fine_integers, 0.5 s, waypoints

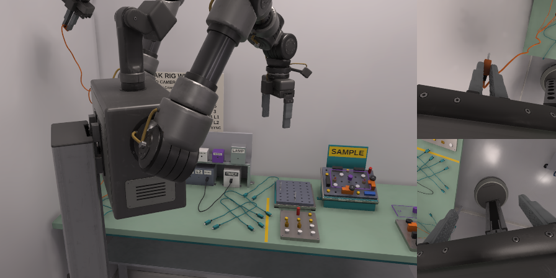R 456 -28 559, 0 0 -100, 0 -100 0, 110. L -74 588 801, -43 44 -79, 60 -52 -61, 12. Base. Camera -119 -993 883, 33 88 -33, 94 -35 0
45633,-2820,55850,-31412,-7,-1,11000,-7404,58765,80117,-22867,-10175,2920,1184,0,0,0

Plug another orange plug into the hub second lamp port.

45621,-2845,55853,-31409,-6,-4,11000,-7418,58720,80143,-22865,-10174,2921,0,6,0,-4
